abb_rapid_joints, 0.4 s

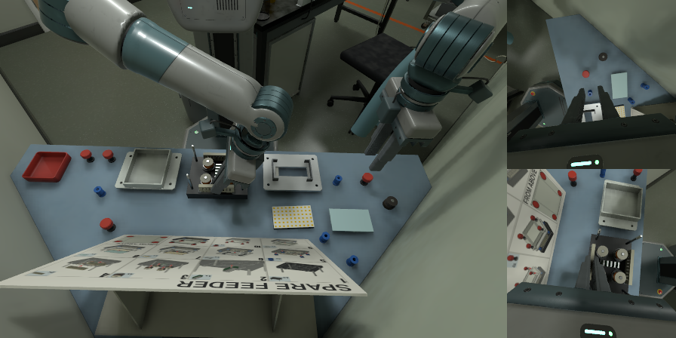R joints 97 -8 -113 69 -81 94 -16, 616 42 51, 1 -41 -91, -100 -1 0, 7. L joints 95 61 -91 104 -87 92 -47, 580 396 129, 0 0 -100, 100 1 0, 32. Torso joints 639. Base. Camera 921 121 578, -56 1 -83, -1 100 2
T_ROB_R: MoveAbsJ [97.1,-7.9,-113.1,69.5,-81.5,93.5,-16.2], vmax, fine, tool0;
T_ROB_R: g_MoveTo 6.9;
T_ROB_L: MoveAbsJ [95.1,60.9,-91.5,103.6,-87.2,92.0,-46.9], vmax, fine, tool0;
T_ROB_L: g_MoveTo 31.9;
Set_torso [638.9];
Set_base [0.0,0.0,0.0];

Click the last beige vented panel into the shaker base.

T_ROB_R: MoveAbsJ [95.8,-8.2,-113.7,68.5,-82.2,92.6,-16.6], vmax, fine, tool0;
T_ROB_R: g_MoveTo 0.0;
T_ROB_L: MoveAbsJ [95.0,60.6,-91.5,102.9,-87.1,92.0,-47.3], vmax, fine, tool0;
Set_torso [637.8];
